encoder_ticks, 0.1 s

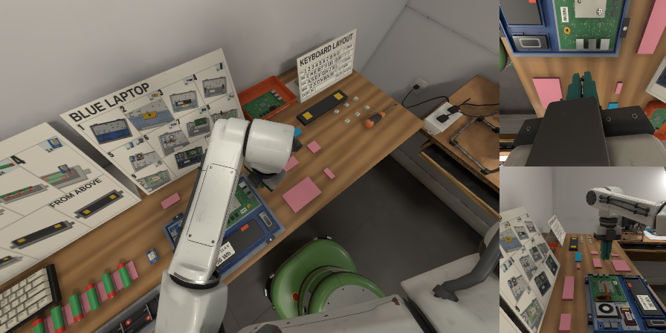R joints -85 62 106 132 -59 -98 -150, 587 49 92, 0 0 -100, 98 19 0, 7. Torso joints 493. Base. Head -35 68. Camera 489 163 569, 31 -22 -93, -57 -82 0
1080,2751,3250,3550,1377,935,346,7,493,0,0,2048,1650,2820

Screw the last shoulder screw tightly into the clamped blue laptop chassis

974,2756,3262,3554,1380,939,306,0,493,0,0,2048,1651,2820
